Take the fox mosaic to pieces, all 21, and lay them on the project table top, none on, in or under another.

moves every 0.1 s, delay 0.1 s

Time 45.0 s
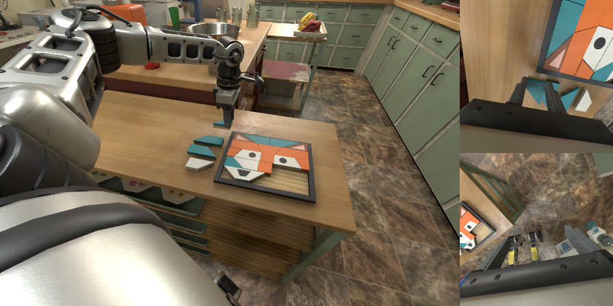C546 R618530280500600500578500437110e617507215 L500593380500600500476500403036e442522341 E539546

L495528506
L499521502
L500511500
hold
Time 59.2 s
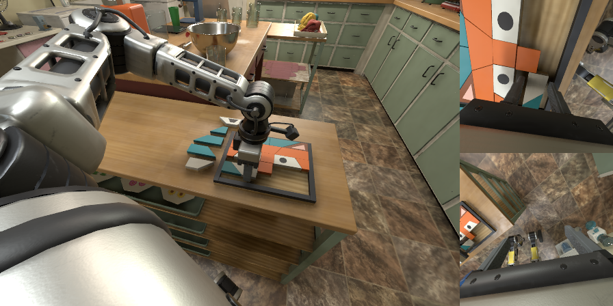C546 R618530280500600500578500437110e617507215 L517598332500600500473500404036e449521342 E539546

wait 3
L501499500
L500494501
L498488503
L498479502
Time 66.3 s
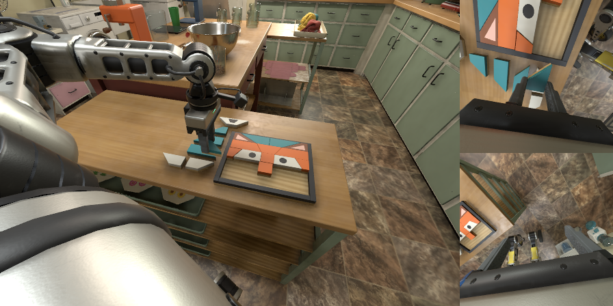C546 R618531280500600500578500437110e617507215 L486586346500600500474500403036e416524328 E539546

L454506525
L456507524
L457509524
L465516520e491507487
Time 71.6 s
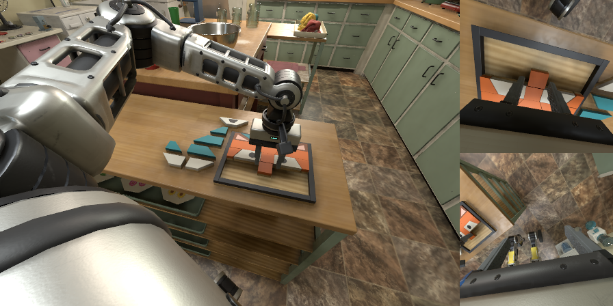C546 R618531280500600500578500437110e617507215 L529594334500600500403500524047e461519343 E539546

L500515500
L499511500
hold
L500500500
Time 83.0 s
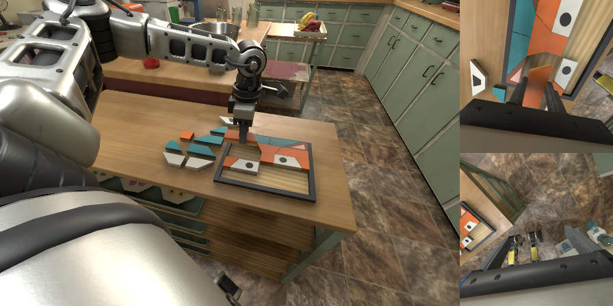C546 R618530280500600500578500437110e617507215 L512586356500600500480500402036e444516341 E539546

L459504533e473505492
L459505534500502500500e476506492
L458505534e481506493
L458504534500501501500
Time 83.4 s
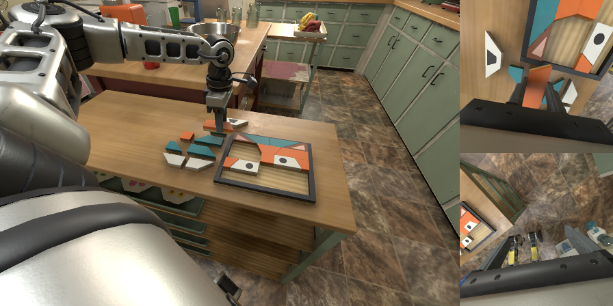C546 R618531280500600500578500437110e617507215 L492588372500600500477500403036e431519336 E539546

L458505533501501501500
L458507533501502500500
L465515527
L478527517
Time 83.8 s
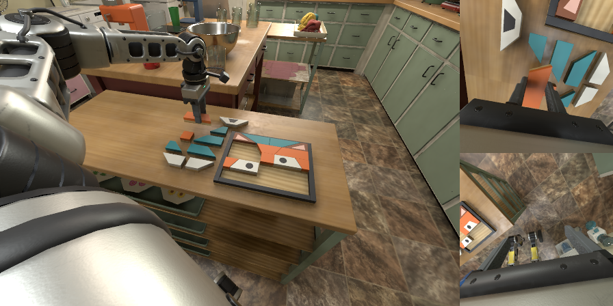C546 R618530280500600500578500437110e617507215 L475591386501600500475500403036e426522334 E539546

L490532508
L498527503
L501517501
hold
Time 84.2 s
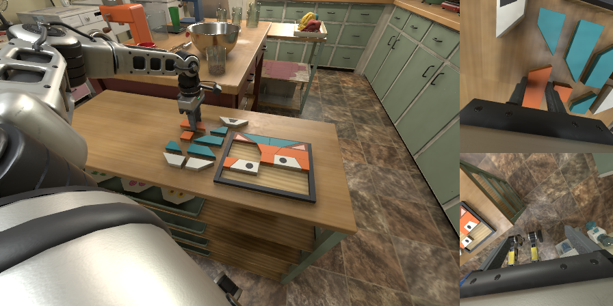C546 R618530280500600500578500437110e617507215 L472603388500600500475500403036e428525335 E539546

L500501500
hold
hold
L500500500500500500514
L500500500500500500511
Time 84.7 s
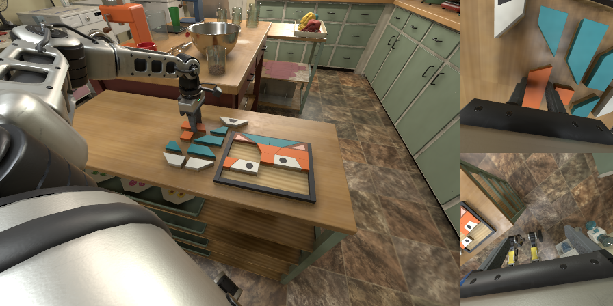C546 R618530280500600500578500437110e617507215 L472603388500600500475500403050e428525335 E539546

hold
hold
L500492500
L501480500500500500507
L509475491
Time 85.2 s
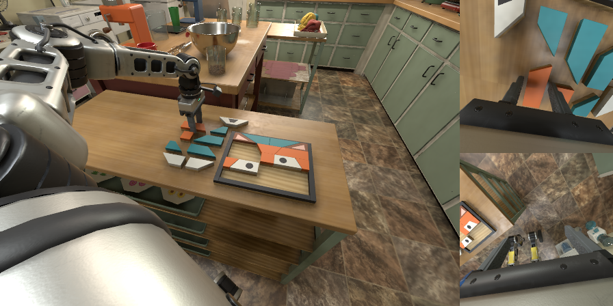C546 R618530280500600500578500437110e617507215 L472601388500600500475501403047e427524335 E539546

L521479475e497490498
L530488463
L534496458
L535500458
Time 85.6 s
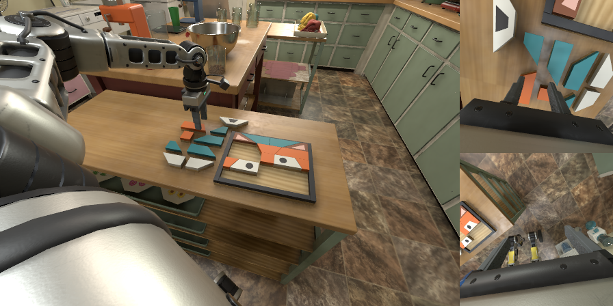C546 R618530280500600500578500437110e617507215 L482593376500600501475501403047e426521334 E539546

L536499459
L535499458
L534500457e519493508
L535499457
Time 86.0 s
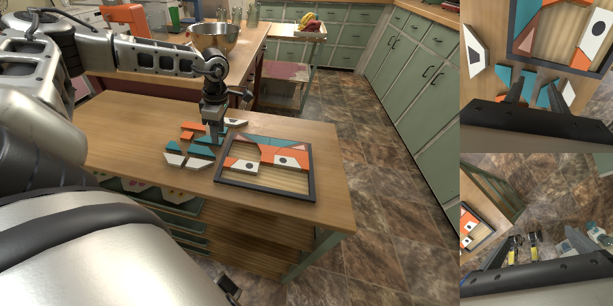C546 R618530280500600500578500437110e617507215 L495593360500600501475501403047e429521336 E539546

L537498457
L533500461499500500500
L526500470
L516501481
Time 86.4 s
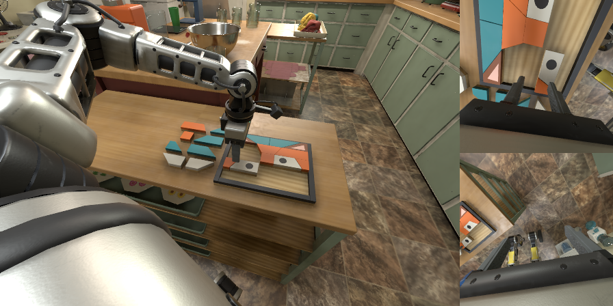C546 R618531280500600500578500437110e617507215 L510593342500600501475501403047e441518340 E539546

L508503490
L503503496
L501502499
hold
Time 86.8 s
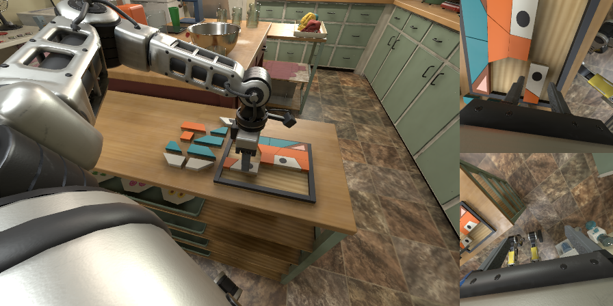C546 R618531280500600500578500437110e617507215 L515594336500600500475500403047e446518341 E539546

L500500501
hold
hold
L499503500
L499507501
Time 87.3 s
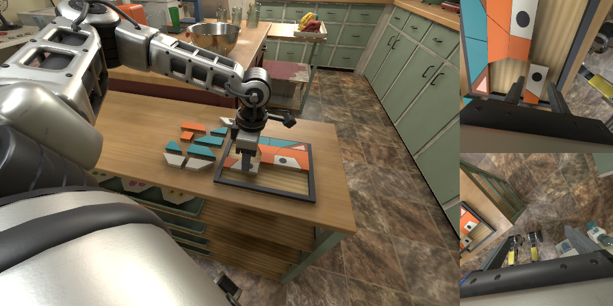C546 R618531280500600500578500437110e617507215 L515594337500600500475500403047e446518341 E539546

L500512501e504502501
L501516500e506501501
L500512499e503504501
Le501501500
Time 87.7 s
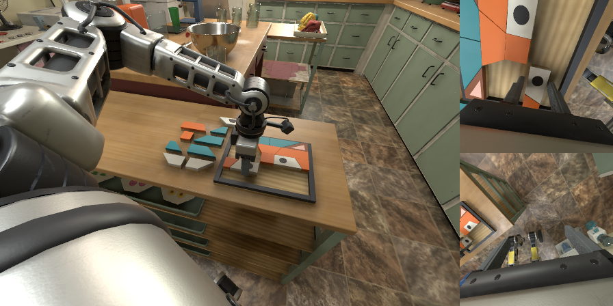C546 R618530280500600500578500437110e617507215 L515599337500600500475500403047e448519342 E539546

hold
hold
L500499500500500500480
hold
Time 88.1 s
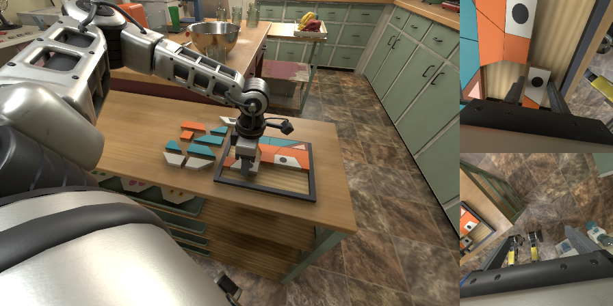C546 R618530280500600500578500437110e617507215 L515599337500600500475500403047e448518342 E539546

hold
hold
L500499500
L502494500
L503488500
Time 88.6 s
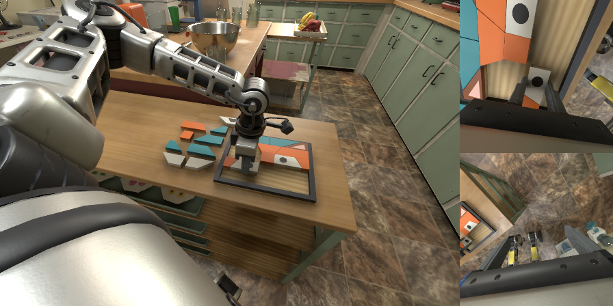C546 R618530280500600500578500437110e617507215 L515598337500600500475500403036e448518342 E539546

L502479499
L501472501
L504473513
L509480526
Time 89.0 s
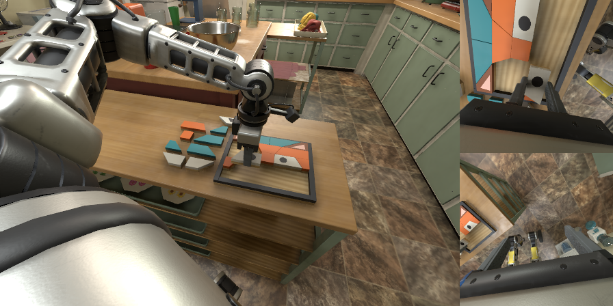C546 R618530280500600500578500437110e617507215 L517587339500600500475500403036e447515341 E539546

L514492538
L517502546
L518508549
L517508549
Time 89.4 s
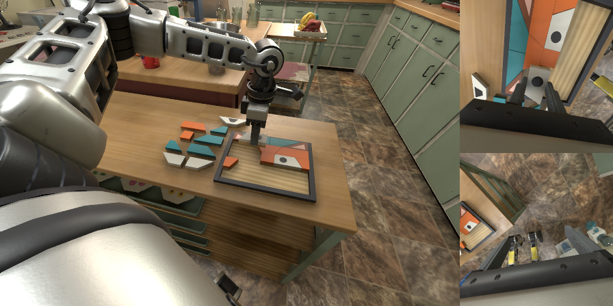C546 R618530280500600500578500437110e617507215 L523587357500600499475499403036e455516342 E539546

L517508550e530507502
L517507551e536508501
L516508549
L515511544
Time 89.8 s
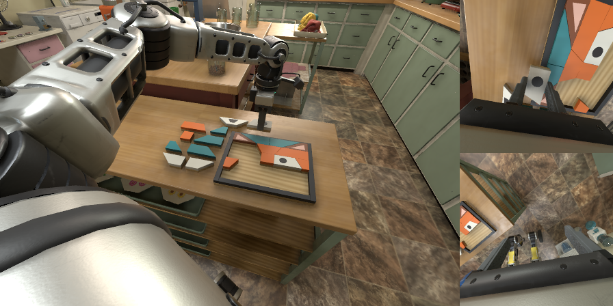C546 R618531280500600500578500437110e617507215 L531590378500600499475499403036e470521343 E539546

L510520530
L505529516
L502529507
L501522502
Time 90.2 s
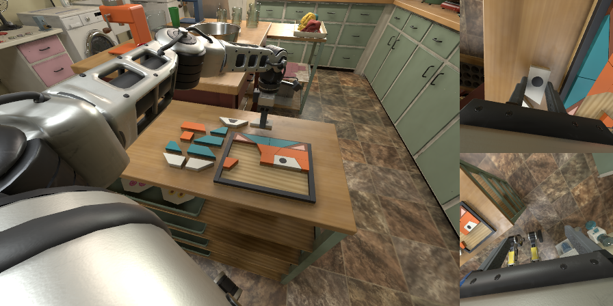C546 R618531280500600500578500437110e617507215 L534601387500600500475500403036e481530341 E539546

L500512501
L500504500
L500502500
hold
L500502500500500500514
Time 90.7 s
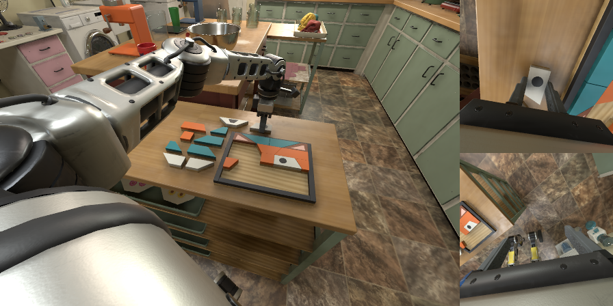C546 R618531280500600500578500437110e617507215 L534603387500600500475500403036e481531341 E539546

L500502500500500500511
L500501500
hold
L500498500
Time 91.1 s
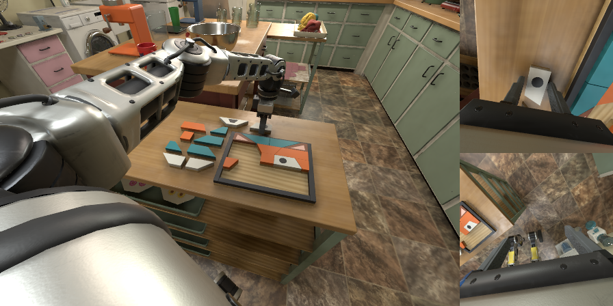C546 R618531280500600500578500437110e617507215 L534604387500600500475500403047e481531340 E539546

L500489500
L499479499
L492476488
L483480476
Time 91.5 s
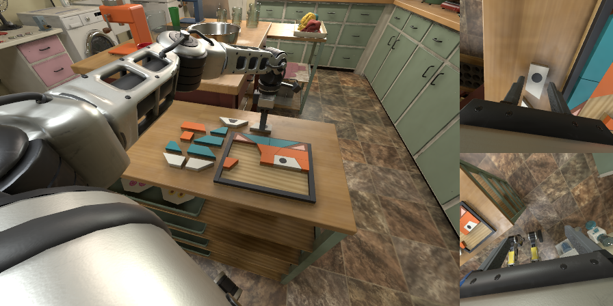C546 R618531280500600500578500437110e617507215 L532597385500600500475500403047e477526342 E539546

L477488467
L474495461
L473499458e458488499
L473500458
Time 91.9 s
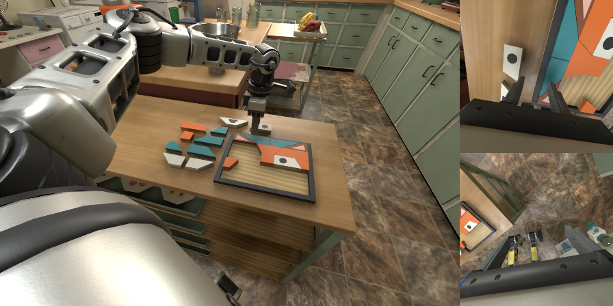C546 R618531280500600500578500437110e617507215 L522593370500600501475501403047e457520343 E539546

L474500458
L473501459
L472501460
L473501461
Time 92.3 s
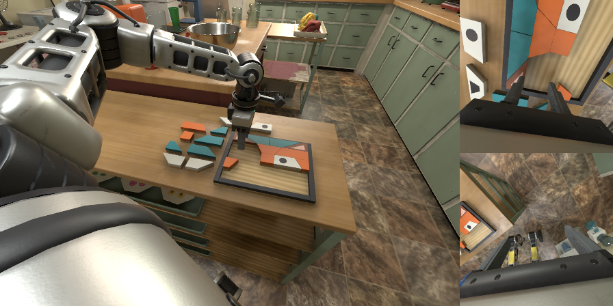C546 R618531280500600500578500437110e617507215 L512593354500600501475501403047e445519341 E539546

L478501467
L483500475
L490501485
L495502493e496498498
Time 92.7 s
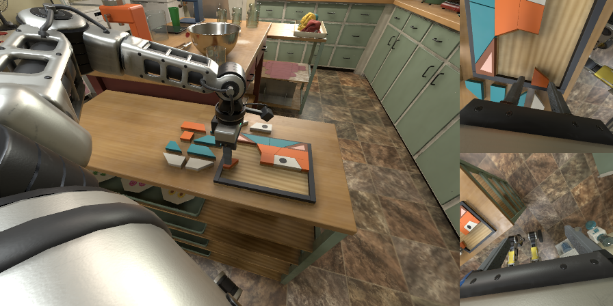C546 R618531280500600500578500437110e617507215 L503593341500600501475501403047e433520337 E539546

L498503498
hold
hold
hold
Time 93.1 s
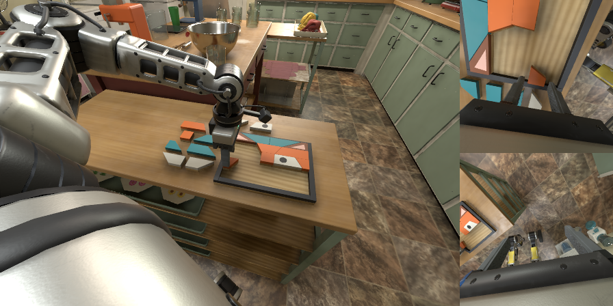C546 R618530280500600500578500437110e617507215 L502593340500600500475500403047e433519337 E539546

L500502500
L500506500
L500511499
L500513499
L500509499
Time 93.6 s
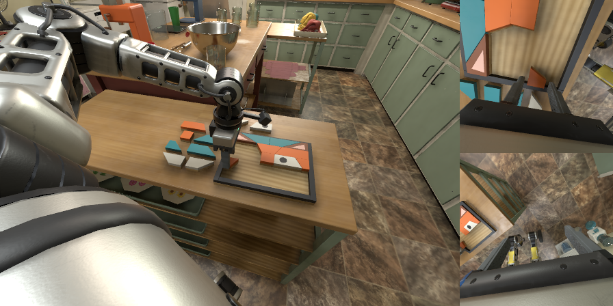C546 R618530280500600500578500437110e617507215 L502597340500600500475500403047e433520338 E539546

hold
L500501500
hold
L500500500500500500480
hold
